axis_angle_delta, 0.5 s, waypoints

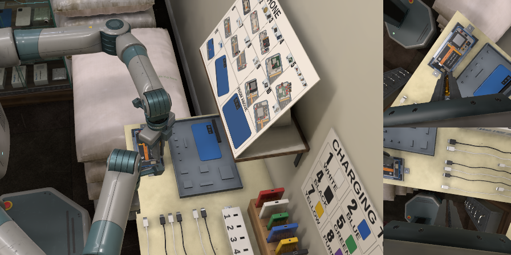R 472 -286 112, 0 0 -100, 0 -100 0, 8. L 587 -61 60, 0 0 -100, 71 70 0, 10. Base. Camera 474 -846 1219, 17 59 -79, 98 -21 5

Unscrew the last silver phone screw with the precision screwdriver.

right position: 0.0 0.0 0.0; gripper: 0.9
left position: 0.0 -0.1 -0.2; rotation: 0.00 0.00 1.00 73.8; gripper: 0.0
base: 0.0 0.0 0.0
